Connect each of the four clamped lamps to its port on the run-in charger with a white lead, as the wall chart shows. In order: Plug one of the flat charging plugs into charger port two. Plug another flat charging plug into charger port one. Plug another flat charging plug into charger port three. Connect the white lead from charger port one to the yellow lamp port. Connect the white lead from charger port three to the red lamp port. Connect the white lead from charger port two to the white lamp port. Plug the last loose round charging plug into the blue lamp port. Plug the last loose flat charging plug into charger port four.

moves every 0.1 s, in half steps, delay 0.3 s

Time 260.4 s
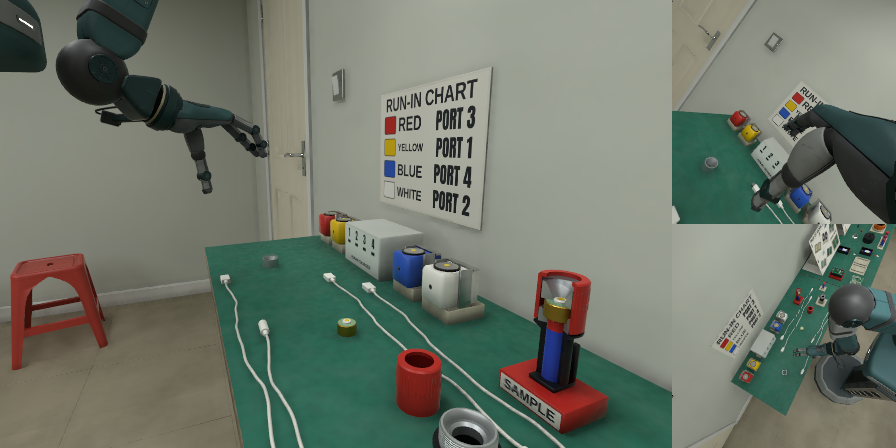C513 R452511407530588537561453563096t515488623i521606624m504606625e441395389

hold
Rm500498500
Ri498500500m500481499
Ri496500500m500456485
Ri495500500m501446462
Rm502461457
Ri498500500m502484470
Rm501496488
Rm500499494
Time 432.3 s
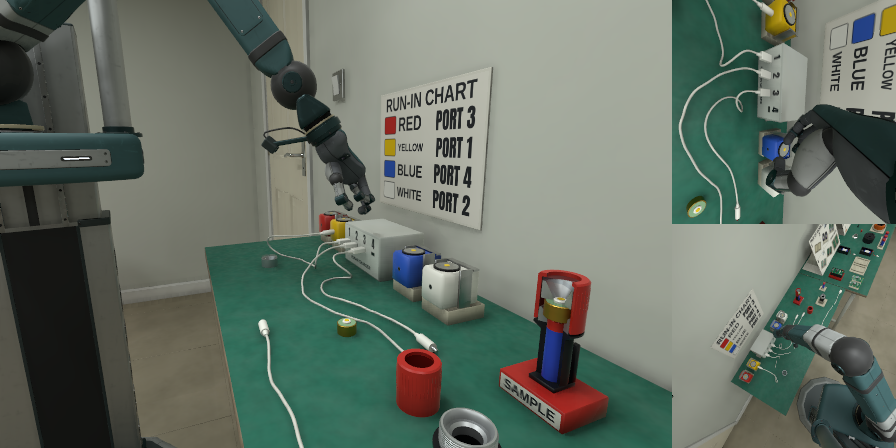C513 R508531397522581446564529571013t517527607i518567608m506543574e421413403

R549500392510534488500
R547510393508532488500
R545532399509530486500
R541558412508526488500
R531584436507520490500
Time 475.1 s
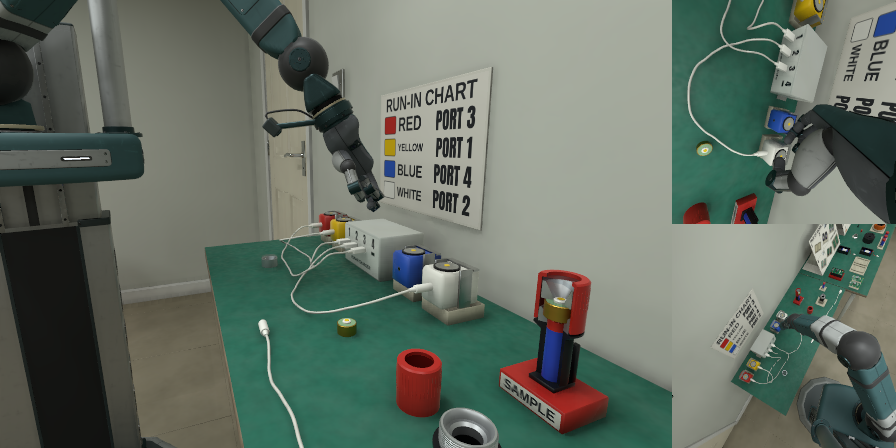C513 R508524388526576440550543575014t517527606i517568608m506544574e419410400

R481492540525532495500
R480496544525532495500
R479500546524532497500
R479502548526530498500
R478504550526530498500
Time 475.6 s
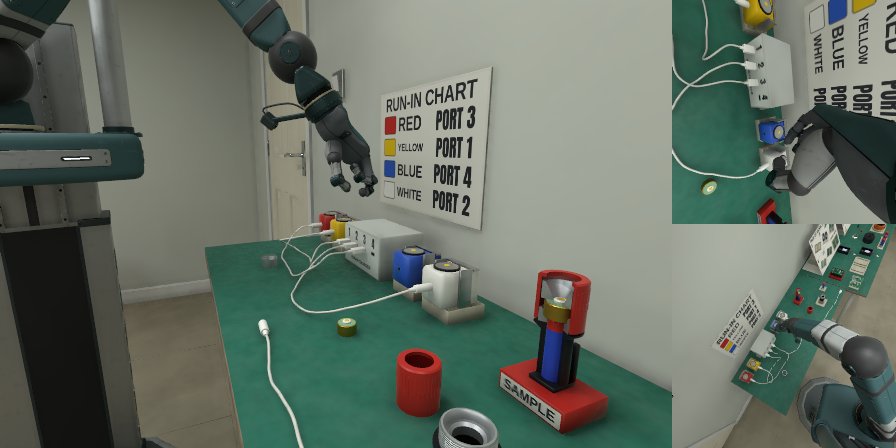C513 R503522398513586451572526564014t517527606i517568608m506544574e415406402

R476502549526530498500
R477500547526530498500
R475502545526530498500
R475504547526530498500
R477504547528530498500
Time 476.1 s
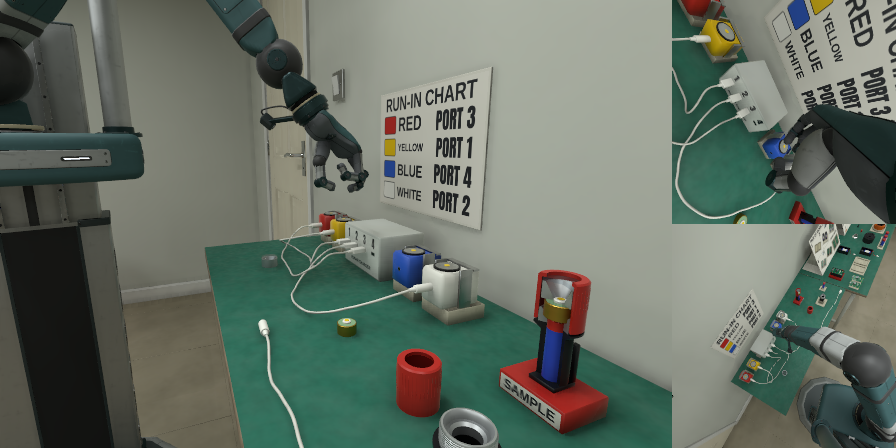C513 R498523410504595469588511546014t517527606i517568608m506544574e412404406

R476504549527530500500
R478504550527528500500
R480504548527528500500
R478504550529528501500
R476502549529528501500
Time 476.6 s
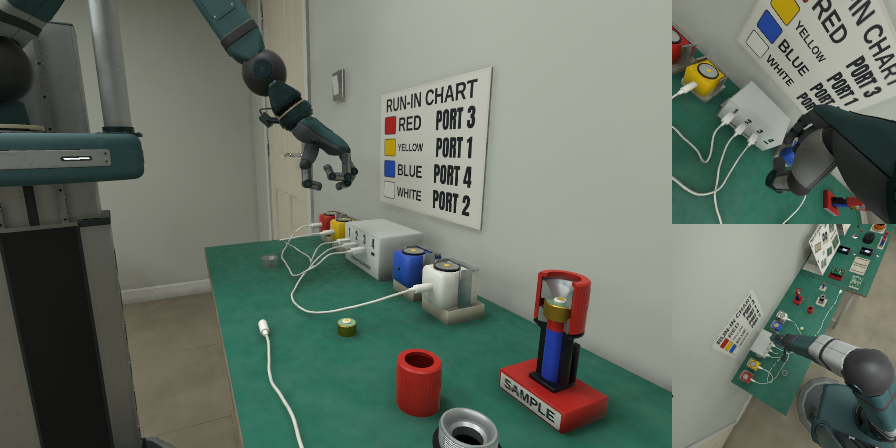C513 R492524423501600492597501523014t517527606i517568608m506544574e409402409

R475502551529528501500
R479502548529526503500
R482502543525522502500
R486502531518516502500
R490502518510510501500
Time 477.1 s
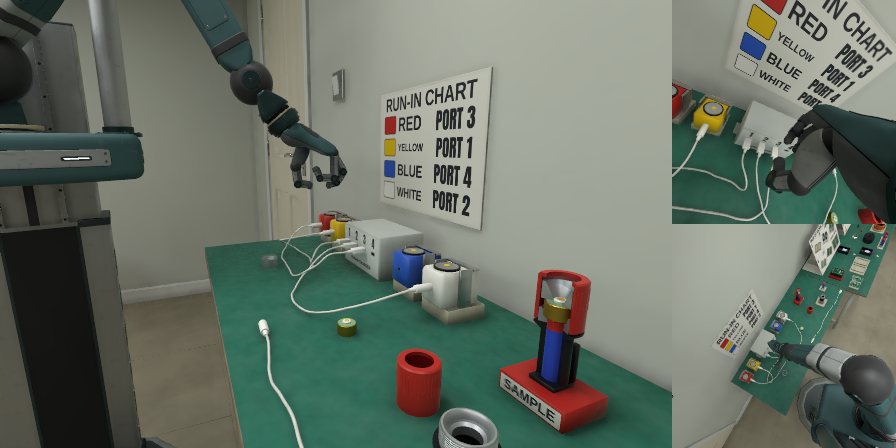C513 R486525436501598518600499498014t517527606i517568608m506544574e408402413

hold
hold
R499500502500500500500
B501500500
B505500496
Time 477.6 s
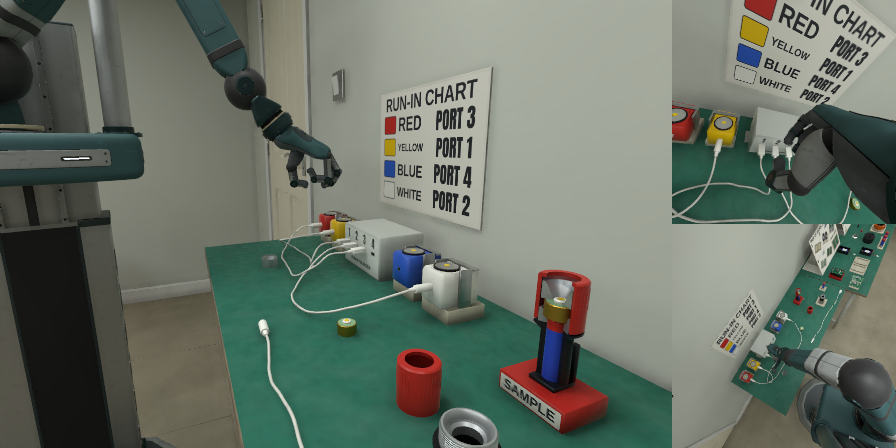C513 R485525441502596526600500490014t517527606i517568608m506544574e407402415

B513500488
B523500478
R502500494 B533499468
B542498459
B550498453
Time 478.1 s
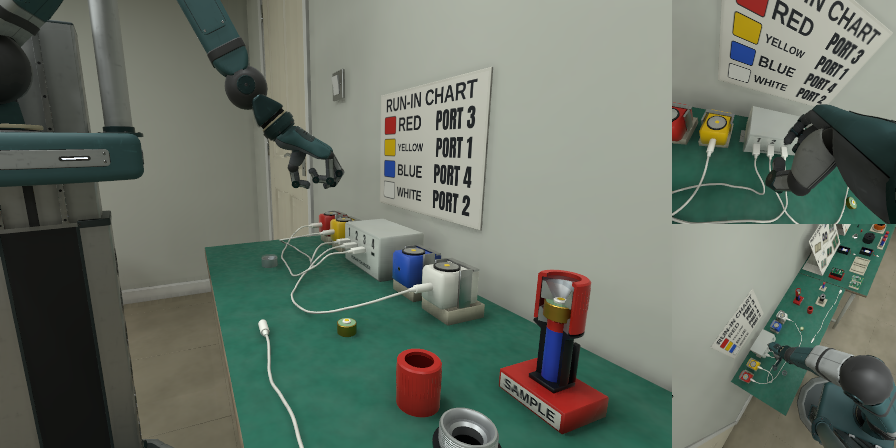C513 R487525433503596526599500488014t517527606i517568608m506544574e410402409

B557497449
R500500498 B563497442
B568496437
B571496435
B573495433
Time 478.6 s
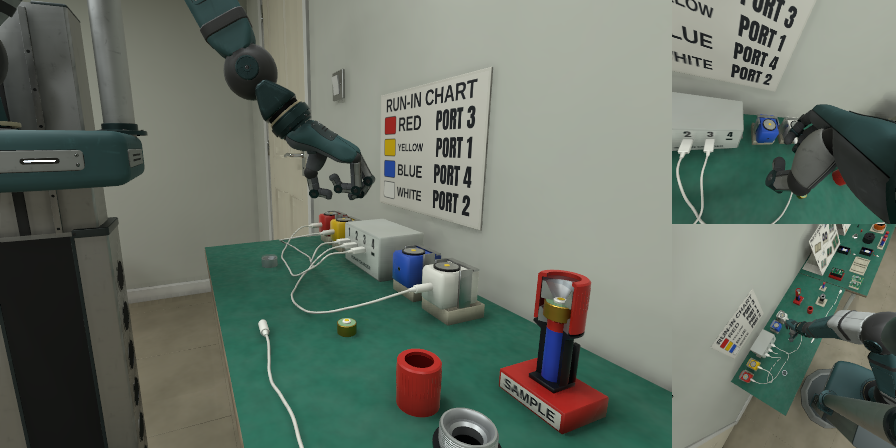C513 R500525385507597525596500470014t517527606i517568608m506544574e419402375

B574495432
B573495433
B570496437
B566496440
B561497444
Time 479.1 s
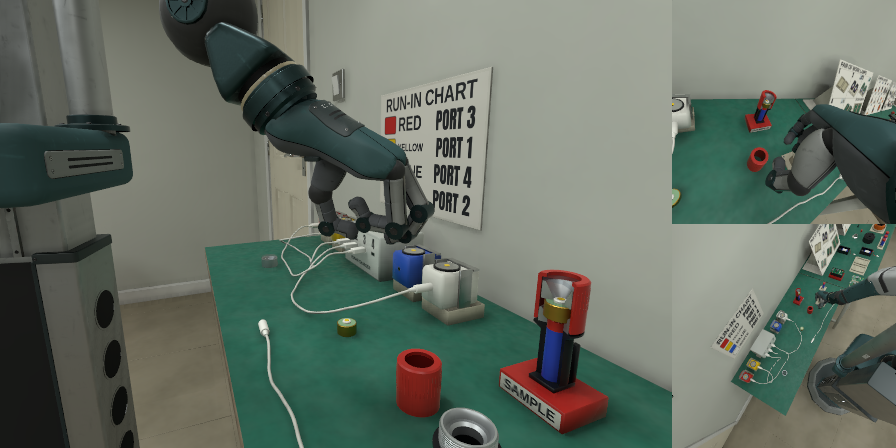C513 R504525316513596523586501448014t517527606i517568608m506544574e423402326

B555497449
B548498456
B540498463
B531499472
R499500503 B521499481
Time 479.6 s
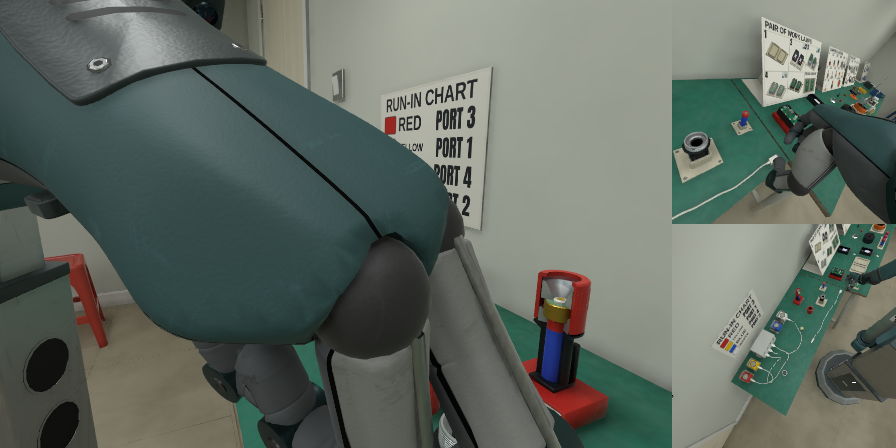C513 R495525260517596520574501433014t517527606i517568608m506544574e417402286

B511499491
R500498504 B504499499
B502499506
R500500500 B504499513
B507499520
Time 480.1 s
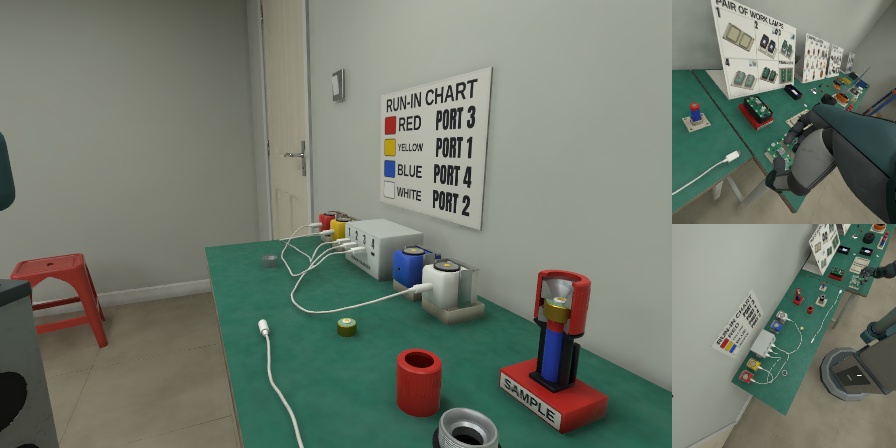C513 R490525244519596519570500429014t517527606i517568608m506544574e414402274

R500500500 B510500529
B512500537
R501500502 B514500544
B516500550
B518500557
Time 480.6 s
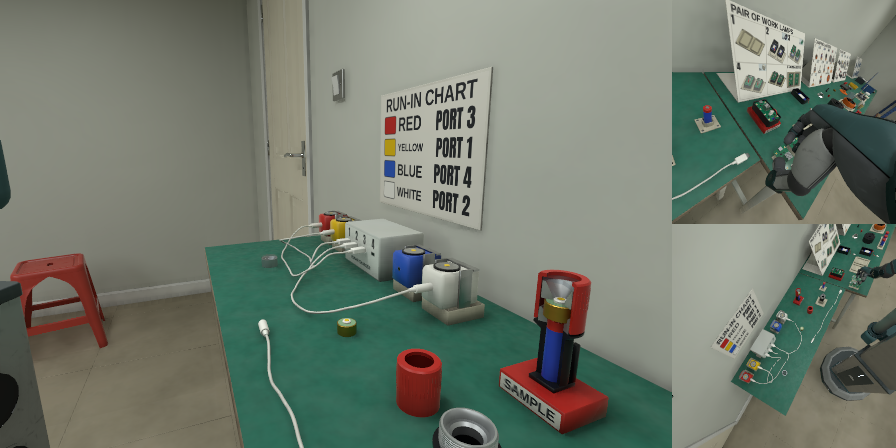C513 R494525250517596520575500434014t517527606i517568608m506544574e416402274

B520501563
R500498502 B522501569
B524501575
B525502579
B527502584
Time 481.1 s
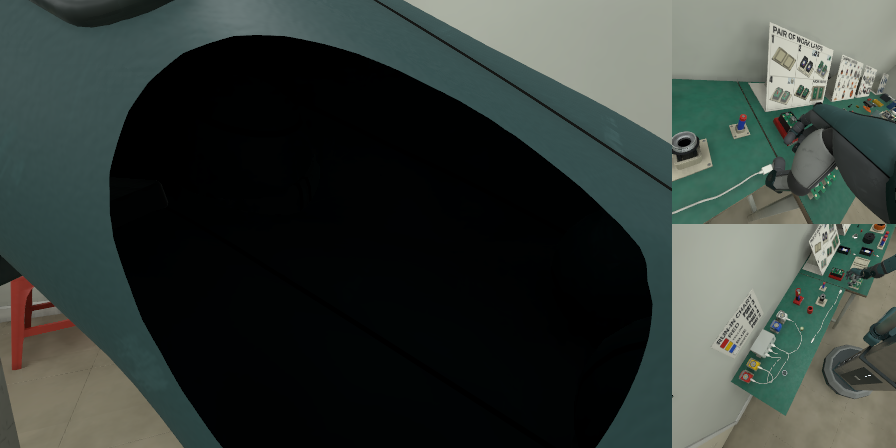C513 R503525266513596523587500450014t517527606i517568608m506544574e422402274

R500500502 B528502587
B529502590
B529503593
B530503594
B530503594
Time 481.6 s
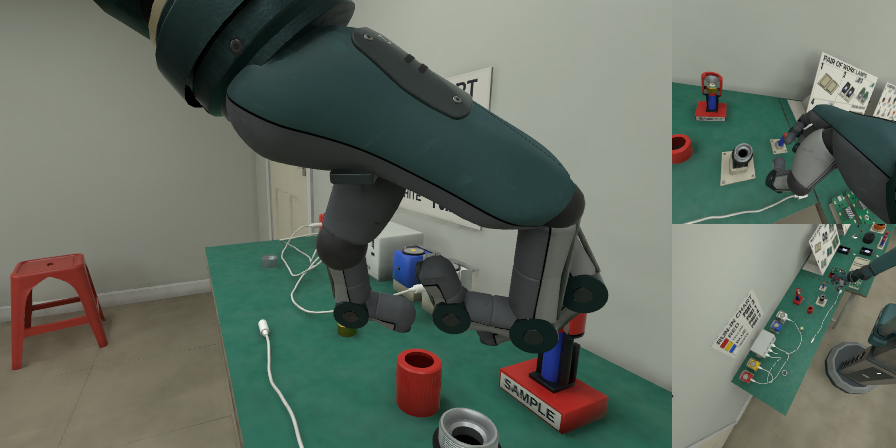C513 R510525291506596526597501476014t517527606i517568608m506544574e430402276

B530503593
B530503593
B530503592
B530503590
B529503586
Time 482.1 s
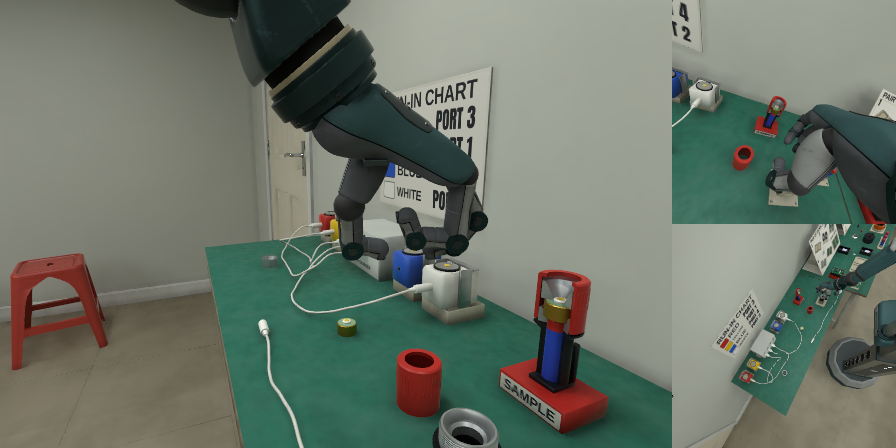C513 R509525322497596526600501509014t517527606i517568608m506544574e438402282

B528503584
B526503579
B525503575
B524503570
B523502564
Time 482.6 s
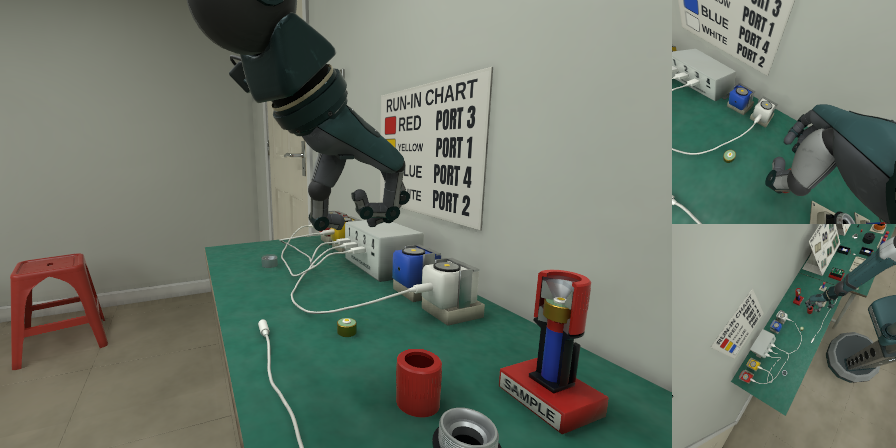C513 R499525349489596524592501538014t517527606i517568608m506544574e443402289

R500500500 B521502558
B518502555
B516502549
R499500498 B514502543
B512501535
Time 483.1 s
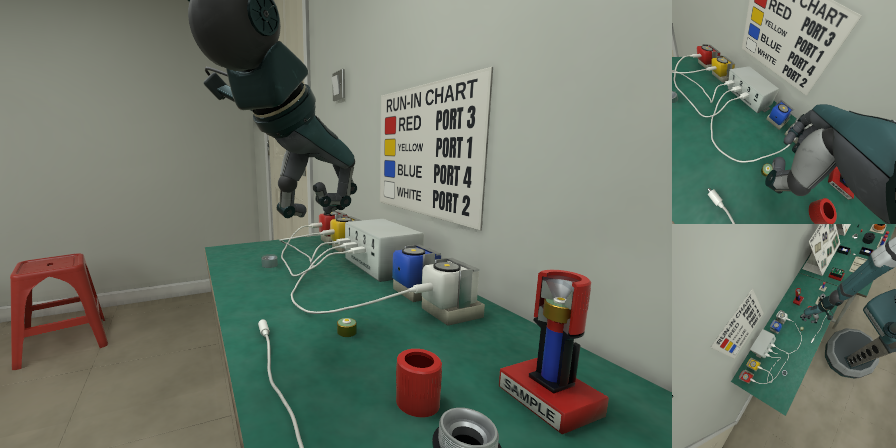C513 R487525366484596521581501559014t517527606i517568608m506544574e446402295

B510501529
B508501522
B505501516
R502500499 B502501508
hold
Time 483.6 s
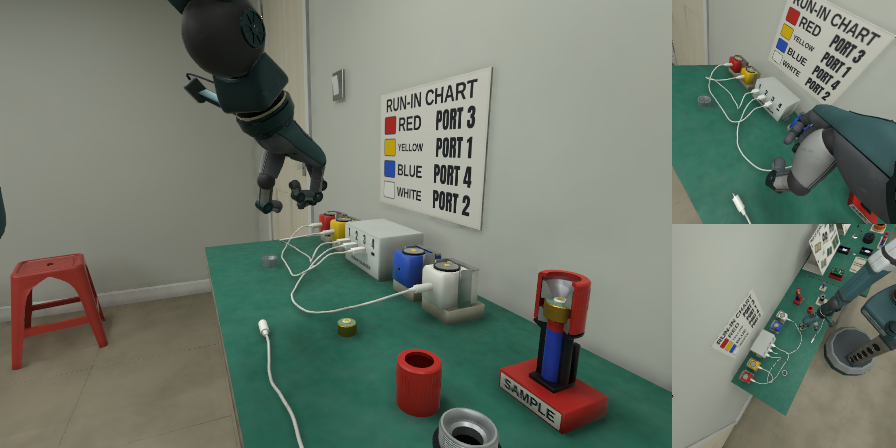C513 R479525374482596519573500568014t517527606i517568608m506544574e447402299

hold
B500500500
hold
hold
hold
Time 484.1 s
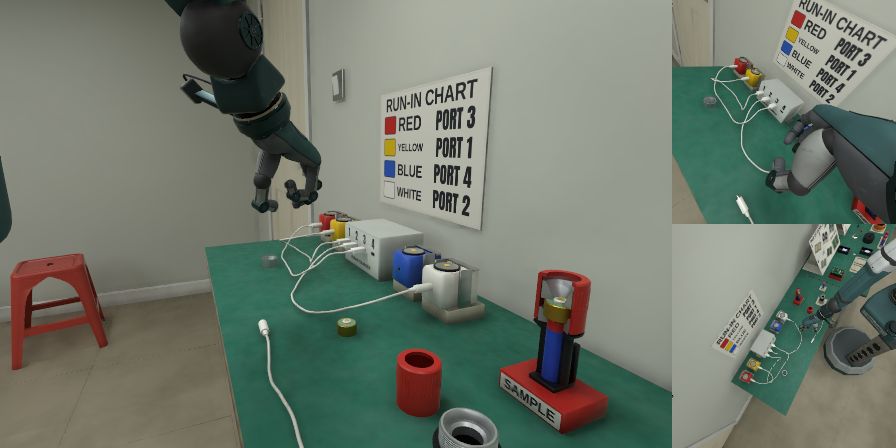C513 R478525375481596519573500569014t517527606i517568608m506544574e447402299

hold
R495524489502504504500
R492552477505510507500
R490580467507516510500
R489592464509520511500
R486598458510520513500
R486592458509520511500
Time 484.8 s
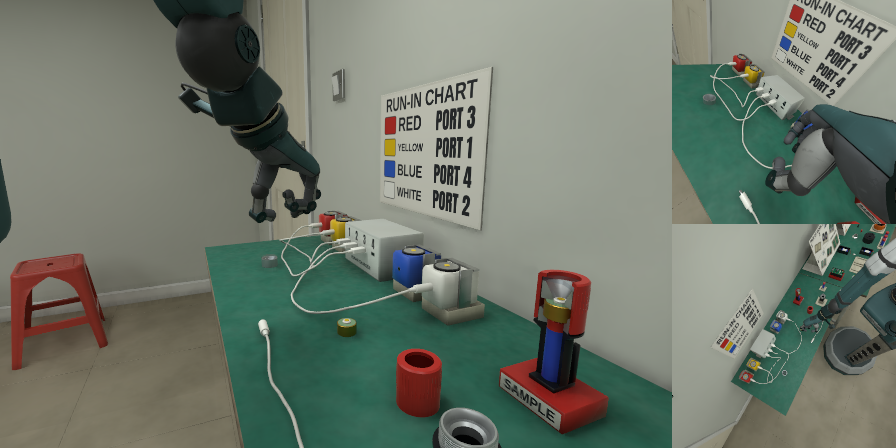C513 R477532372480595522576501565014t517527606i517568608m506544574e450406304

R489578465507516510500
R493560473506512508500
R495534485
hold
R500500500500500500500
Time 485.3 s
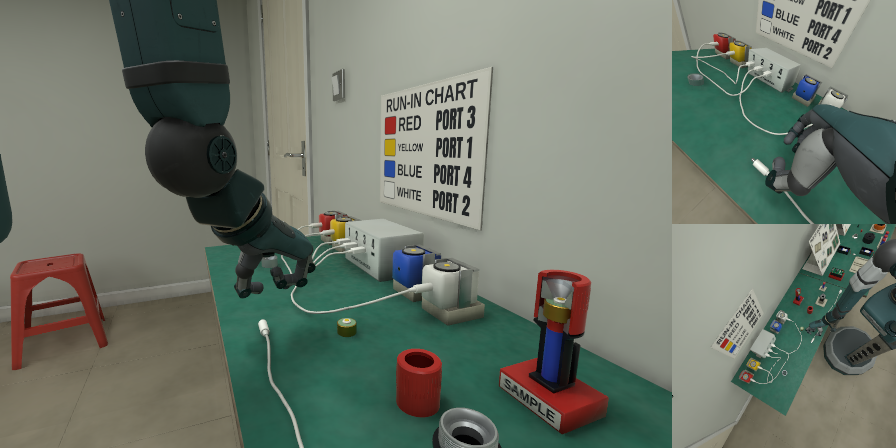C513 R474554363474591532585505553014t517527606i517568608m506544574e457421315

hold
R502500499
hold
hold
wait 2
R489516516500496500500
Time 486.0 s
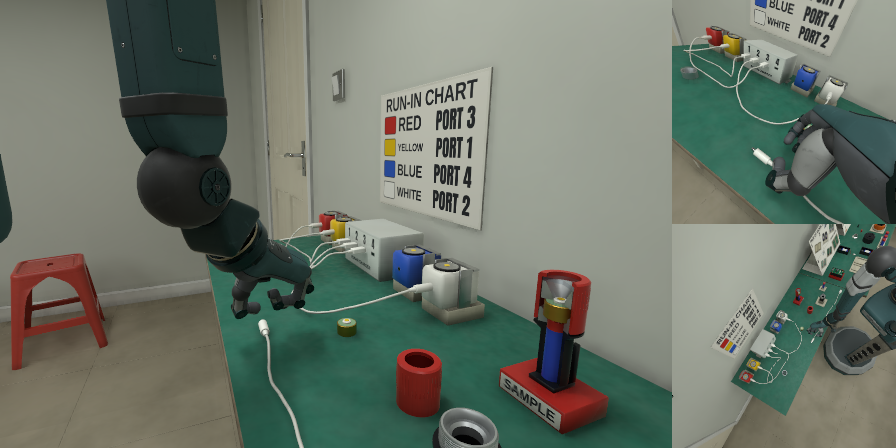C513 R473557362474591534586506551014t517527606i517568608m506544574e458422316

R480534528500494500500
R481542528500494500500
R490538517500496500500
R494532507
R496526502
R497516499
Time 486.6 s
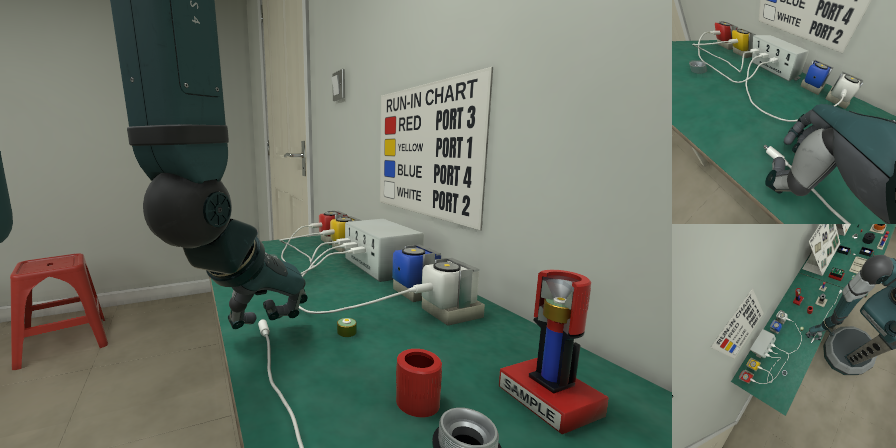C513 R470564366473591532584506554014t517527606i517568608m506544574e457429321

hold
R499502498
hold
Rt500504500i500496501
hold
Rt500504500i500496501
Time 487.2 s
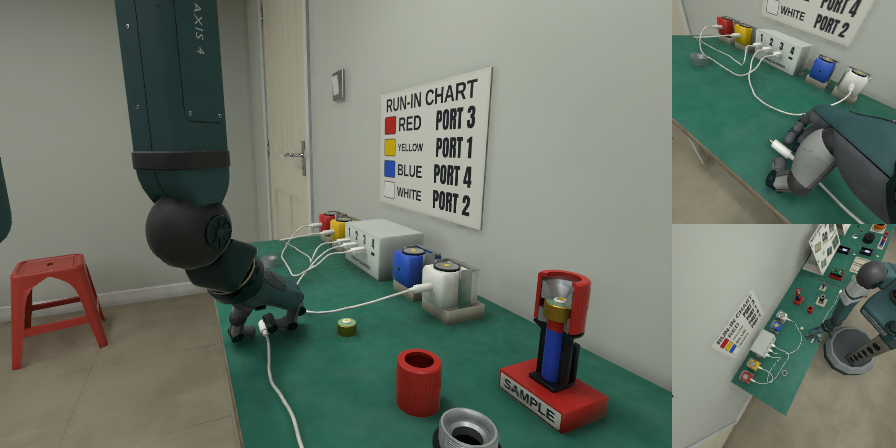C513 R470568367473590533584506555014t517527606i518567607m506544574e458433323

Ri500495500
Rt500502500i500495500
Rt500502500i501495500
Rt500503500i500495501
Rt500503500i500495501
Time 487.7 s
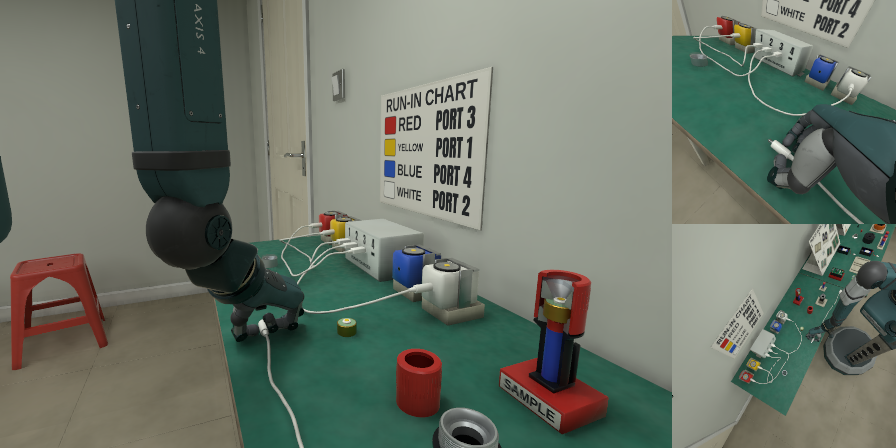C513 R470568367473590533584505555006t517532607i518561608m506544574e458433323

Rt500499500i500500499
Rt501502497i501497497m500500499
Rt501507495i501493495m500500497
R500500500t501509495i501492496
R500496500t501503499i501496499m500500497
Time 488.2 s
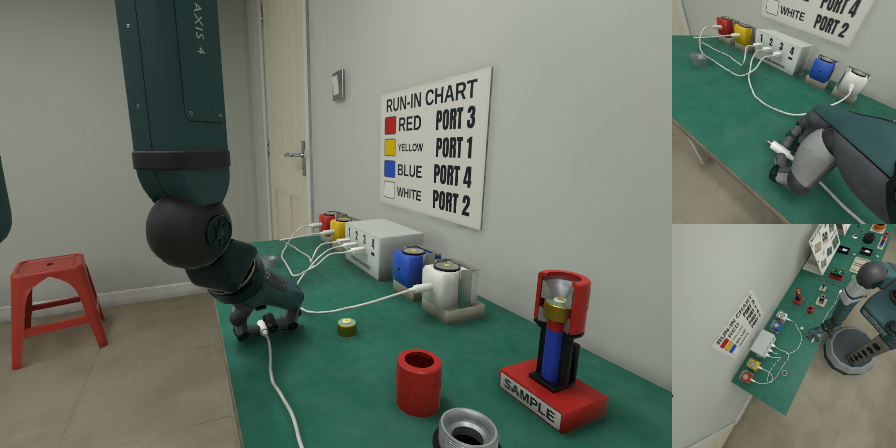C513 R470568367473591532584506555003t518533606i519558607m506544574e458433323

R500484500m500500497
R500470500m500500497
R500462500t500504499i501495498m500500497
R500464500m500500497
R500476500
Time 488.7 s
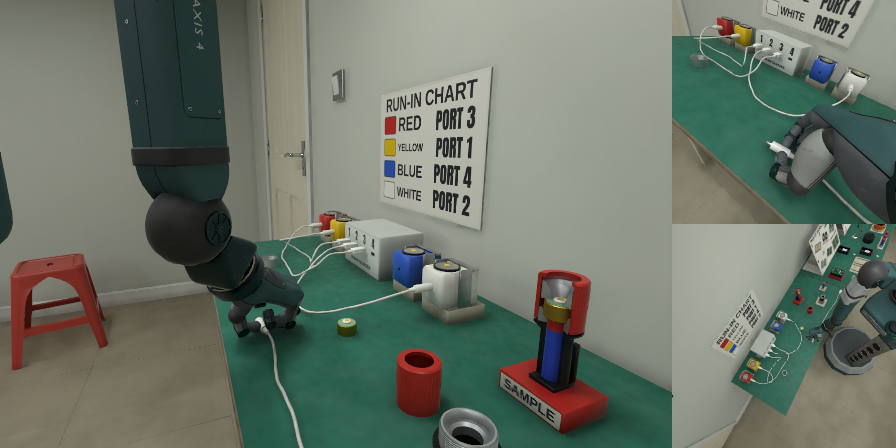C513 R470565367473590533584506555001t518535605i519557607m506544569e457430322

Rm500500497
R498500501
hold
Rm500501498
hold
